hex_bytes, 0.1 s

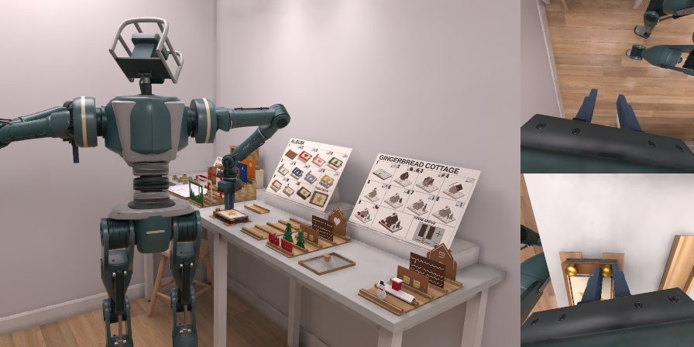R -127 534 1876, -1 100 0, 64 0 76, 19. L -755 312 1744, 1 100 -1, 41 -1 -91, 36. Base. Camera 574, 1 20 98, 100 -3 0

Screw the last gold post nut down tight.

800800800801800808DB4800800800800800800ACA800800800
